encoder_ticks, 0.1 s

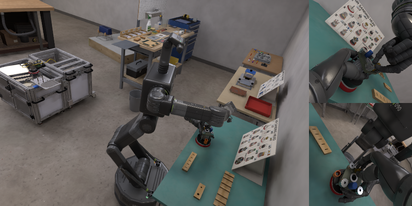R joints 92 3 -108 72 -49 95 54, 361 11 955, -6 2 -100, -99 -15 6, 5, tips 14 37 124, 24 58 126, 6 56 125, -9 41 64, -22 39 58. L joints -9 21 -25 108 93 -15 8, 380 18 896, 16 -98 -8, -99 -16 0, 59, tips 18 -15 128, 26 -90 128, 3 -87 131, -13 -118 118, -31 -109 99. Torso joints 348. Base. Camera 105 -1127 1840, -9 82 -56, 97 21 14
3093,2085,818,2862,1496,3128,2664,5,14,37,124,24,58,126,6,56,125,-9,41,64,-22,39,58,1941,2289,1768,3273,3106,1875,2140,59,18,-15,128,26,-90,128,3,-87,131,-13,-118,118,-31,-109,99,348,0,0,2048

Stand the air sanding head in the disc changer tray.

3086,2084,814,2858,1491,3124,2660,0,15,39,124,23,55,125,6,55,125,-10,41,64,-21,39,58,1942,2291,1768,3273,3104,1876,2141,43,20,-49,123,25,-76,129,3,-71,128,-13,-119,118,-31,-110,98,347,0,0,2048
